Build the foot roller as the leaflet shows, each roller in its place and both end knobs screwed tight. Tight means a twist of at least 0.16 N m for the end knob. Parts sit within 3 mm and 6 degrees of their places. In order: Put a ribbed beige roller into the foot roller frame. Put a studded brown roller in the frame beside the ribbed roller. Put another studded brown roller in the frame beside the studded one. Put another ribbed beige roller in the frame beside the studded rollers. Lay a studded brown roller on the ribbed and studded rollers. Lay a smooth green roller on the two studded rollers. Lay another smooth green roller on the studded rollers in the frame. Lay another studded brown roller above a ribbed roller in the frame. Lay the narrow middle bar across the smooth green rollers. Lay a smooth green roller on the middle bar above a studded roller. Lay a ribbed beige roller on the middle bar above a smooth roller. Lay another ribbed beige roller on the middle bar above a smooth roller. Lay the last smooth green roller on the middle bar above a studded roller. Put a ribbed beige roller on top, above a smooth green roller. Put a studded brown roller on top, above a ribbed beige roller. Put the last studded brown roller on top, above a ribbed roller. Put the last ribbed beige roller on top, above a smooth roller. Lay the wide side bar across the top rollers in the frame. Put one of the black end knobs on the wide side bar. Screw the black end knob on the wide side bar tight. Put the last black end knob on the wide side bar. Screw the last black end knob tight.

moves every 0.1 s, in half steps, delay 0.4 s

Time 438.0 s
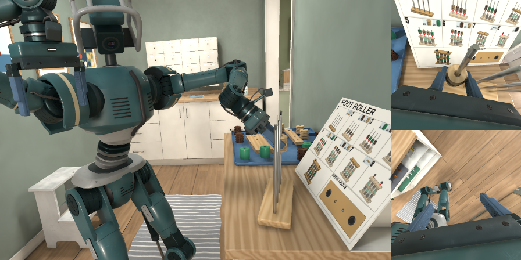C515 R426520383500600498443499418110e354485381 L562566442569568474465500406041e539514527

L500512500
L500512500
L498512499
L498510499
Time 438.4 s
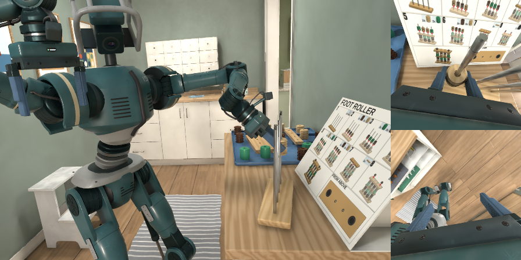C515 R426520383500600498443499418110e354485381 L562569442569568474465500406041e539516527

L500510500
L500512500e500498497
L500512500
L498510499
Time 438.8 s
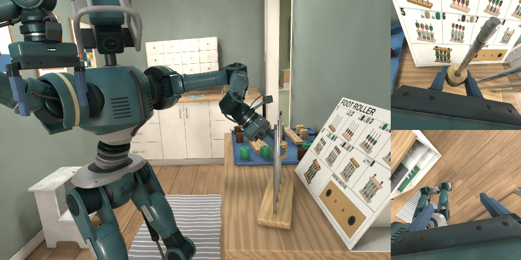C515 R426520383500600498443499418110e354485381 L562571441569568474465500406041e540517526

L498510499
L500512500
L500512500
L500512500
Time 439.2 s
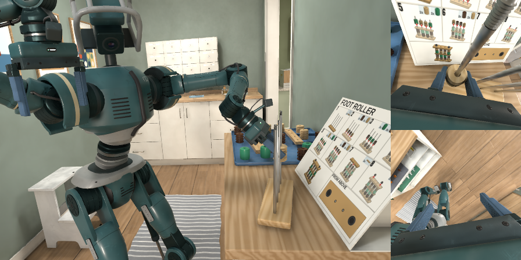C515 R426520383500600498443499418110e354485381 L562574441569568474465500406041e540517526

L500512500
L500512500
L500510503
L500510503
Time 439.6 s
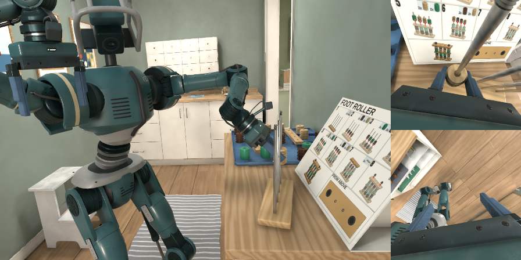C515 R426520383500600498443499418110e354485381 L562576441569568474465500406041e540518525

L502512501
L500512500
L500510500
L500510500
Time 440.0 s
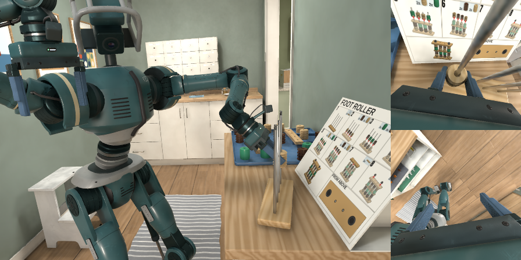C515 R426520383500600498443499418110e354485381 L562578442569568474465500406041e540520525

L500512500
L500512500
L499512502
L497510500
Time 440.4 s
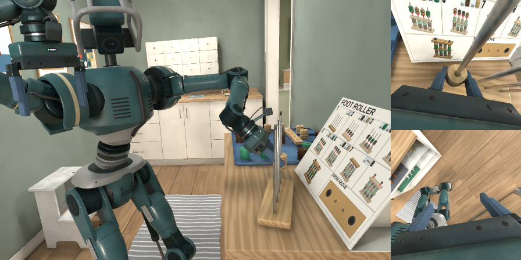C515 R426520383500600498443499418110e354485381 L562581442569568474465500406041e540521525

L497510500
L500512500
L500512500
L500512500
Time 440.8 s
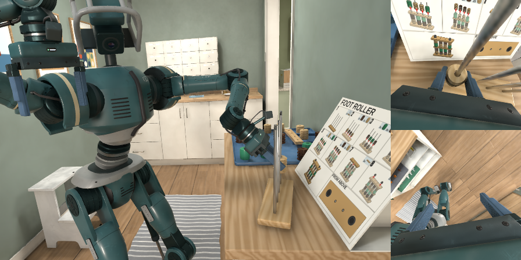C515 R426520383500600498443499418110e354485381 L562583442569567474465500406041e540523525

L500512500
L500512500
L500512500
L500512500
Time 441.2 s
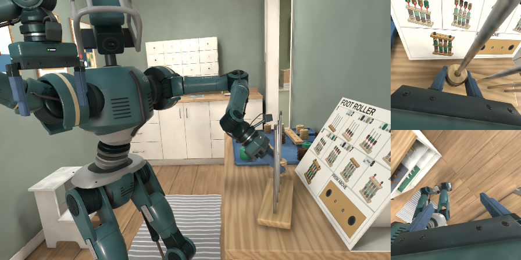C515 R426520383500600498443499418110e354485381 L562586442569568474465500406041e540524524

L500512500
L500512500e500500494
L500512500
L498512499
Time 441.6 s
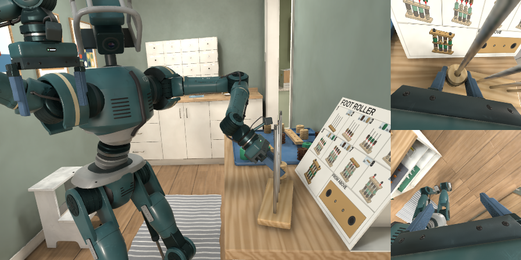C515 R426520383500600498443499418110e354485381 L562588442569568474465500406041e540526524

L498512499
L500508500
L500508500
L502510501
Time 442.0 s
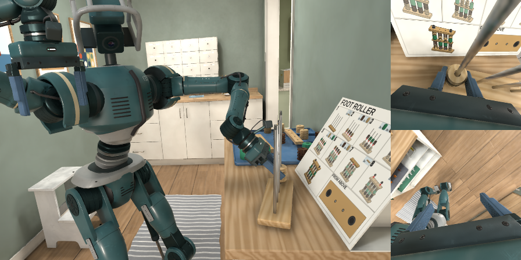C515 R426520383500600498443499418110e354484381 L562591442569568474465500406041e540526523

L502510501
hold
L500504500
hold
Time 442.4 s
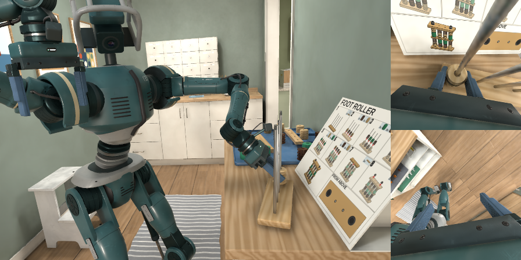C515 R426520383500600498443499418110e354484381 L562593441569568474465500406041e540527523

hold
L500500500
hold
hold
hold
L500500500500500500514
L500500500500500500509
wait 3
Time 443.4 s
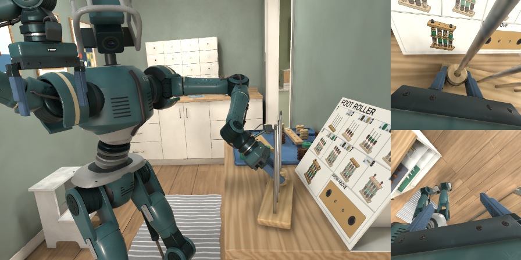C515 R426520383500600498443499418110e354484381 L562594441569568474465500406041e540528523

L495500503
L485496505
L471488512
L461480514
L456478515
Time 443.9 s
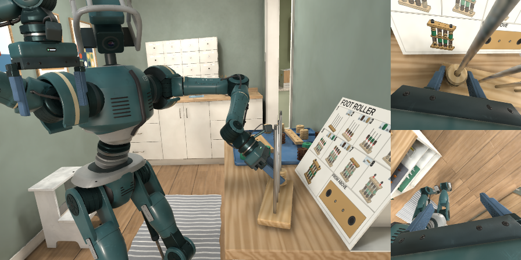C515 R426520383500600498443499418110e354484381 L562594441569568474465500406050e540528523

L459482515
L477490509
hold
L500500500
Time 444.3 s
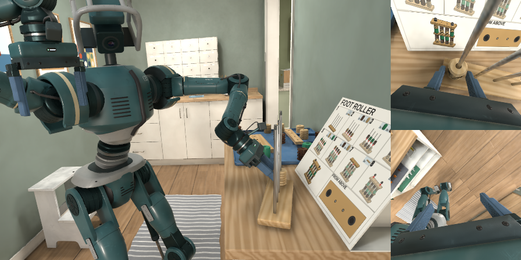C515 R426520383500600498443499418110e354484381 L556591444569567474465500406050e540527524

hold
L499498504500500500513
L497486516
L500470534e500476537
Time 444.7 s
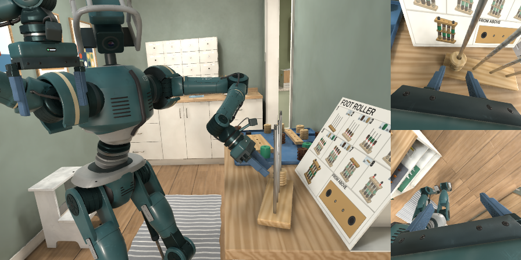C515 R426520383500600498443499418110e354484381 L552589446569568474465500406050e540526525

Re501498498 L507452553500502500500e497464566
L514444567500504500500
L524446573500504500500
L533452573500506500500
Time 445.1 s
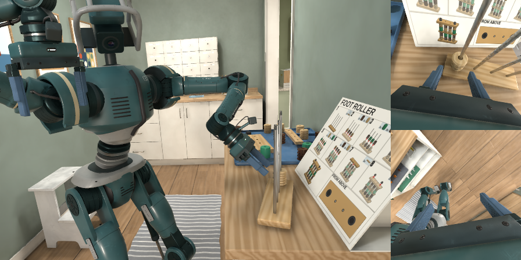C515 R426520383500600499443499418110e354484381 L551586449569567474465500406063e540524529

L544464574502508501500
L554474575500510500500
L561486570500510500500
L565494566500510500500
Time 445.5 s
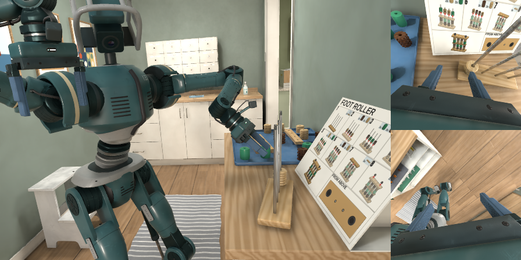C515 R426520383500600498443499418110e354484381 L555576462568567472463500407063e538519543

L566498561500510500500
L569500561500510500500
L573500559500510500500
L577504558500510500500
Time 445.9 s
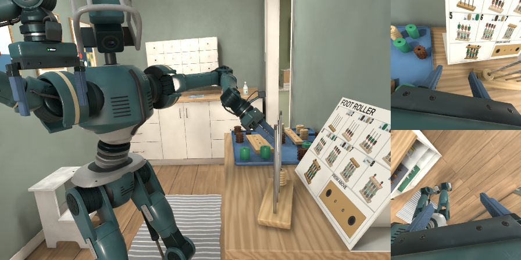C515 R426520383500600498443499418110e354484381 L567571477566568468456500410063e529519566

L575516554500510500500
L569530548501510498500
L555540537
Re502500501 L542544525500504500500e509498489
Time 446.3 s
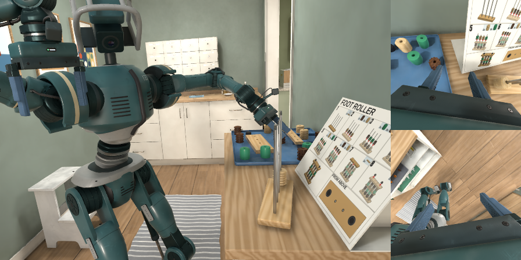C515 R426520383500600498443499418110e354484381 L582571489563568463450499414063e521521577

L528538511
L517526501
L504516498
hold
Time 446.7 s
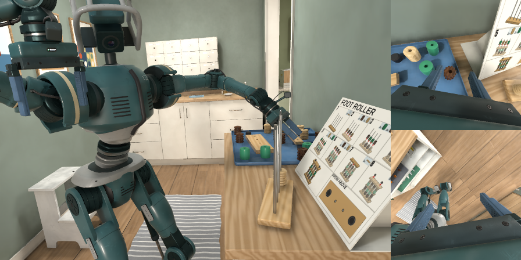C515 R426520383500600498443499418110e354484381 L595578498561568459445500417063e519523580

L500500500
hold
L501502498500500500503
L503512497
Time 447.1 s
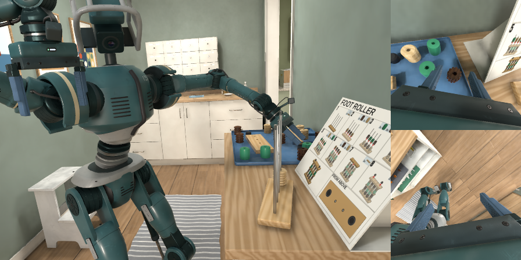C515 R426520383500600498443499418110e354484381 L598583499561568459444500417063e521522577

L505522497500500500496
L508532497
L508536497
L508536494
L506534492
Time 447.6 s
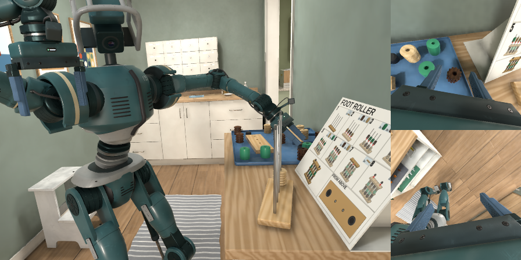C515 R426520383500600498443499418110e354484381 L598584498561568459444500417064e522523576

L505528494
L504522498
L503514500
L501508498
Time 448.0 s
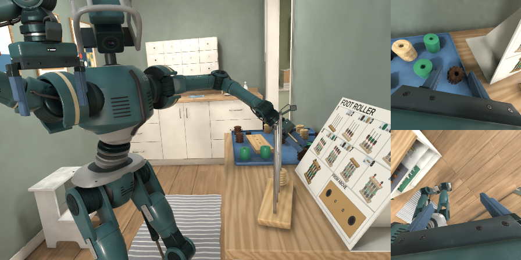C515 R426520383500600498443499418110e354484381 L600592497561568459444500417060e525524573

hold
hold
L500502500500500500460
L500502500500500500460
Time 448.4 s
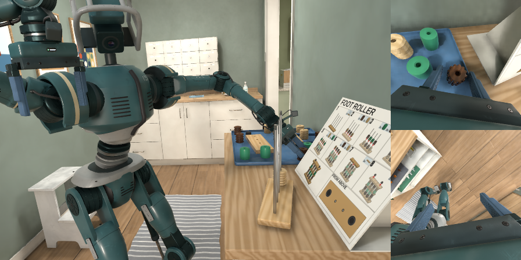C515 R426520383500600498443499418110e354484381 L601596497561568459444500417060e526525571

L500500500500500500460
L499500502500500500460
L499500502500500500490
L500500500500500500490
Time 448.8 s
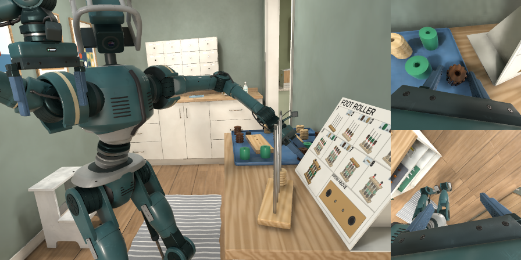C515 R426520383500600498443499418110e354484381 L601596496561568459444500417050e526525571

L500500500500500500490
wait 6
L498484499
L498468499
L497450495
Re499500502 L492438494e490480512
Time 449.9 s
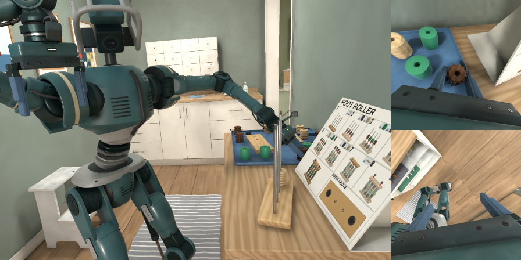C515 R426520383500600498443499418110e354484381 L601596496561568459444500417041e526525571

L486422488500498500500e488478514
L483410483
L477406475500496500500
L472408471500496500500
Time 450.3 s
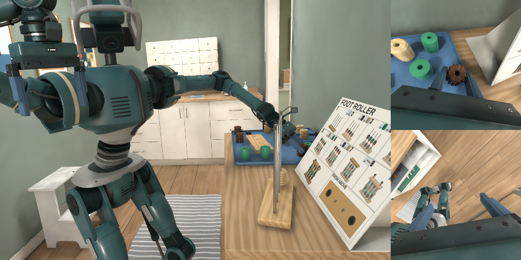C515 R426520383500600498443499418110e354484381 L600589496561568459444500417041e524523574

L465412467500496500500
L460414466500494500500
L459418462500494500500
L457420458500494500500e514468478
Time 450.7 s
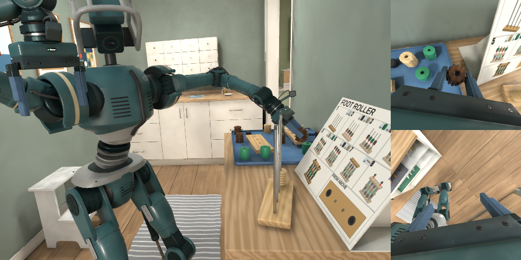C515 R426520383500600498443499418110e354484381 L596570492562568460446500416041e522519576

L455424454500492500500e517462470
L453426450500490500500e521458460
L455430448500490500500
L457430445500490500500
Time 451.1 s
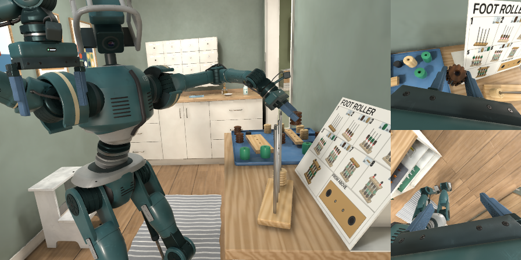C515 R426520383500600498443499418110e354484381 L588552485563568462449500414041e523515573

L453436439500490500500
L452444433500488500500
L454456421500490500500e519444413
L459472415500492500500e514448407
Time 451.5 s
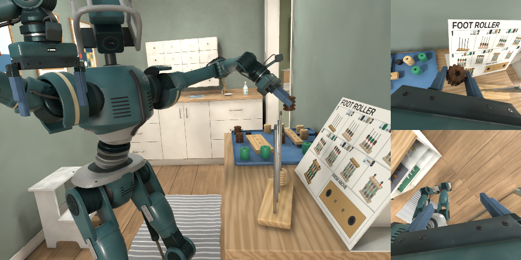C515 R426520383500600498443499418110e354484381 L579539476566567466454500411041e527508567

L463484408500494500500e511458401
L465496405500496500500e508470399
L467510403e505480399
L470522409
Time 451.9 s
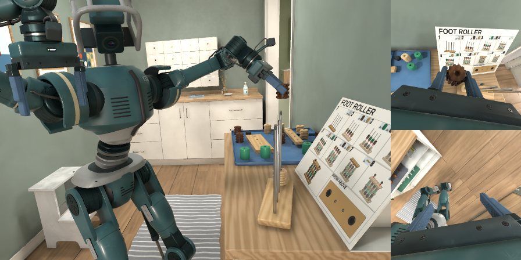C515 R426520383500600498443499418110e354484381 L568526460568568472462500407041e532495547

L477532425
L486536446
L490530465
L494520479
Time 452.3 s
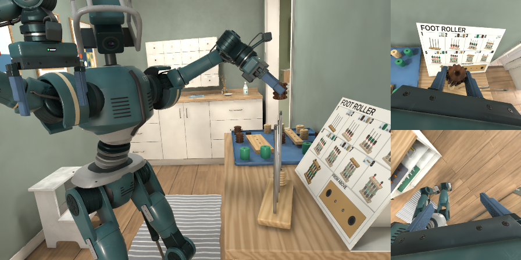C515 R426520383500600498443499418110e354484381 L561526440569568474465500406041e533490526

L496512489
L497508495
L498504499
hold
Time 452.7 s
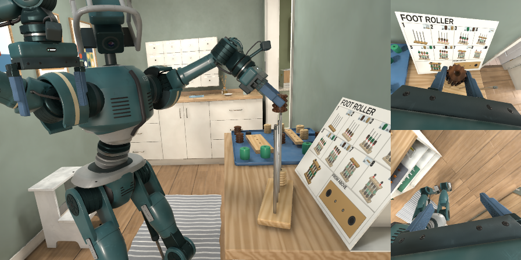C515 R426520383500600498443499418110e354484381 L558532430569568474465500406041e533492518

hold
L500502500
L500504497
L500508497
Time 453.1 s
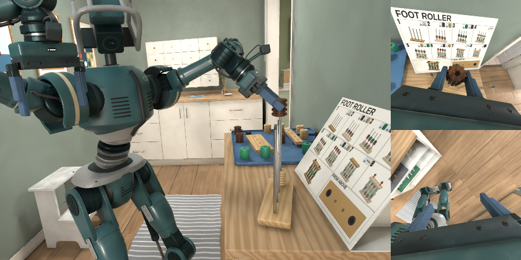C515 R426520383500600498443499418110e354484381 L557534428569568474464500407041e533493516

L500508500
L499510502
L500510503
L500512500
L500510500
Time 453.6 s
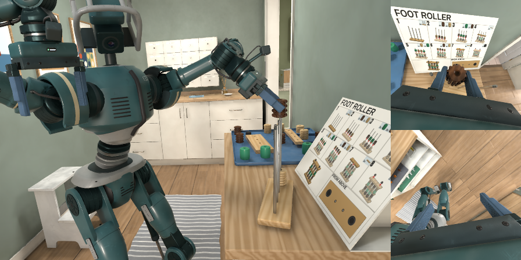C515 R426520383500600498443499418110e354484381 L557535428569568474464500407041e533493516

L498510499
L498510499
L500512500
L500512500
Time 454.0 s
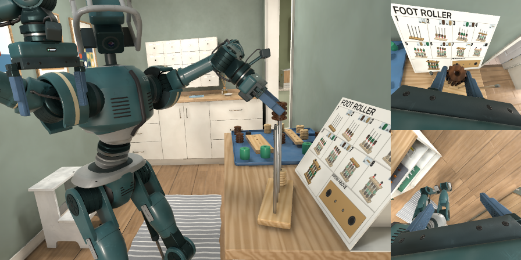C515 R426520383500600498443499418110e354484381 L557537428569568474464500407041e533494516

L500512500
L500512500
L500510500
hold
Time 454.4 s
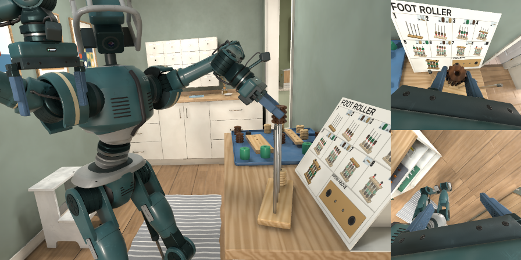C515 R426520383500600498443499418110e354484381 L557540428569568474464500407041e534496515

hold
hold
L500510500
L500520500e501502496
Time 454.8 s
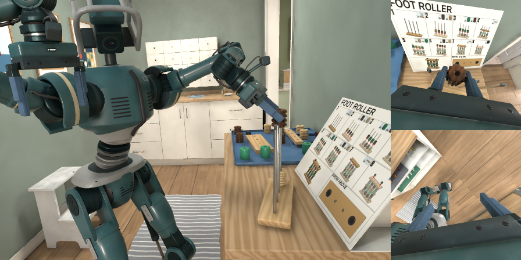C515 R426520383500600498443499418110e354484381 L557542428569568474464500407041e534496515

L498534499
L497540497
L498548499
L502550501
L502552501
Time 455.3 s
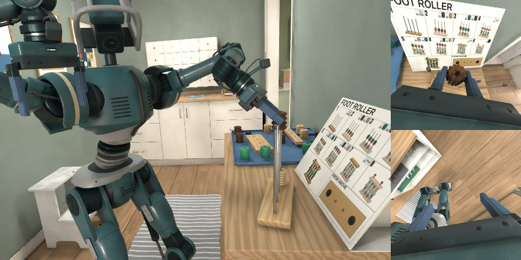C515 R426520383500600498443499418110e354484381 L557545428569568474465500406041e535497514

L500550503
L502552501
L503552500e503520490
L501552498e502520488
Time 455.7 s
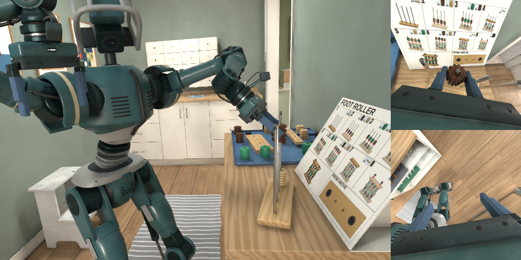C515 R426520383500600498443499418110e354484381 L557555428569568474464500407041e536503513

L500552500e502522488
L502552501
L502550501
L502550501
